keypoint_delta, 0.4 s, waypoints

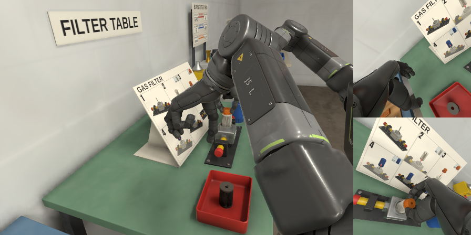R 165 313 730, 0 100 -1, -80 0 60, 20, tips 15 29 124, 24 63 125, 6 65 125, -10 41 63, -21 39 58. L 25 241 429, 0 100 0, 89 0 -46, 60, tips 15 -10 124, 24 -84 125, 7 -84 125, -10 -40 66, -21 -39 60. Base. Camera 459, -2 42 91, 100 5 0

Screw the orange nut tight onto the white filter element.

R499500500468501500532500502t501516495i499493497m500490496r500500497l501501497 L500500500t500500500i500500500m500500500r500500499l500500500 B500500500
